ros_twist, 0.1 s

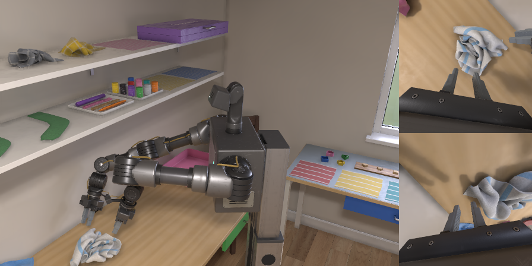R 725 -150 66, 27 42 -87, -84 54 0, 25. L 547 19 156, 43 0 -91, 0 -100 0, 34. Base. Camera 263 1344 1152, -5 -92 -38, -100 5 2

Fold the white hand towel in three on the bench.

right_twist: {linear: {x: -0.001, y: 0.031, z: -0.052}, angular: {x: 0.00, y: 0.00, z: 0.00}}
right_gripper: {position: 0.025}
left_twist: {linear: {x: 0.000, y: 0.000, z: 0.000}, angular: {x: 0.00, y: 0.00, z: 0.00}}
left_gripper: {position: 0.034}
cmd_vel: {linear: {x: 0.000, y: 0.000}, angular: {z: 0.00}}
